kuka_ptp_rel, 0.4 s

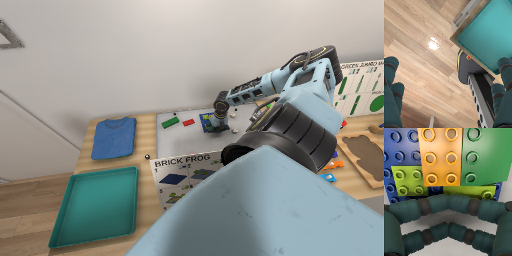R joints 12 89 -59 101 77 -45 145, 302 -476 11, 0 0 -100, -61 -79 0, 0, tips 19 -4 108, 19 6 107, -19 5 108, -19 -5 108. L joints 78 64 -54 100 -91 115 -56, 456 341 369, 0 0 -100, 0 -100 0, 112, tips 19 66 131, 19 -66 131, -19 -66 131, -19 66 131. Torso joints 726. Base. Head -48 55. Camera 101 -54 676, 38 -43 -82, -74 -67 0

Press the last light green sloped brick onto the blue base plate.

R: PTP_REL {A1 0.30, A2 1.86, A3 0.40, A4 1.93, A5 0.56, A6 -0.68, A7 0.47}
L: PTP_REL {A1 -0.04, A2 0.00, A3 -0.02, A4 0.02, A5 -0.02, A6 -0.05, A7 0.01}
